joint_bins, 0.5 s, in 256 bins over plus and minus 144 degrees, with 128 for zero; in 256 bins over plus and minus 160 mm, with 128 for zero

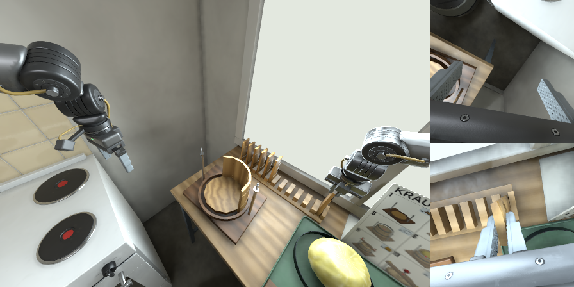R joints 110 54 -125 108 -69 -10 3, 515 -445 167, 20 -17 -97, -66 -75 0, 13. L joints 142 46 -133 119 -73 28 129, 442 363 342, 0 0 -100, 41 91 0, 110. Torso joints 755. Base. Camera 136 8 683, 78 7 -62, 9 -100 0

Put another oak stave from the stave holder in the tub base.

129 128 128 129 127 129 128 0 128 128 128 128 128 128 128 255 128 128 128 128
